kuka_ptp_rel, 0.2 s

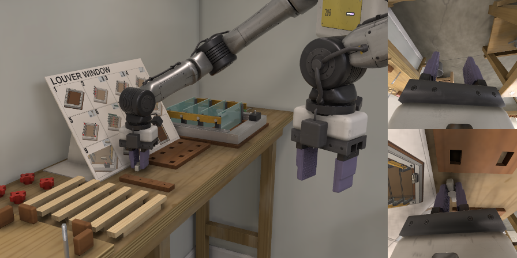R joints 50 23 -74 68 56 -76 -24, 560 -155 20, 0 0 -100, -93 36 0, 17. L joints 11 93 -45 138 65 -66 87, 266 401 195, 0 1 -100, -57 82 1, 52. Torso joints 574. Base. Camera 527 1003 453, -10 -95 -28, -99 10 0

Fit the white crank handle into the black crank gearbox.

R: PTP_REL {A1 0.39, A2 0.85, A3 0.28, A4 2.03, A5 0.23, A6 -1.24, A7 0.77}
R: GRIP(0.0)
